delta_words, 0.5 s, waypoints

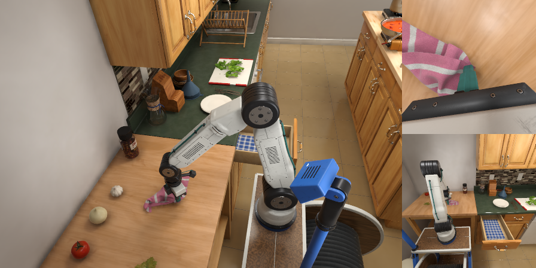R -184 993 696, -1 100 -1, 54 0 -84, 0. Camera 1924, -5 66 75, 100 8 0

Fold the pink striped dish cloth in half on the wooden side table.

R left 4 up 24 away 8 tipaway 0 open 4
